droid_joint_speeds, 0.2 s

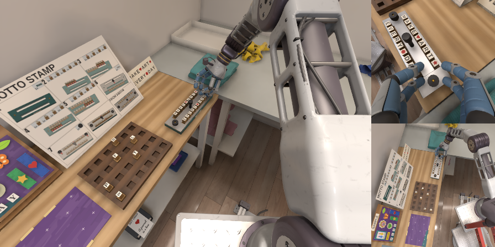R joints -1 61 71 34 68 -44, 902 144 31, -26 51 -82, 89 45 0, 33, tips 18 -25 146, 18 24 146, -18 27 147, -18 -26 147. Torso joints 430. Base. Head 2 52. Camera 278 193 578, 61 2 -79, 4 -100 0

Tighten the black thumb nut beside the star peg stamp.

[-0.17, 0.41, -0.93, -0.70, 0.98, -0.72, 0.73, 0.000, 0.000, 0.000, 0.000, 0.000, 0.000, 0.000, 0.000, 0.000, 0.000, 0.000, 0.000, 0.000, 0.000, 0.000, 0.00, 0.00, 0.00]
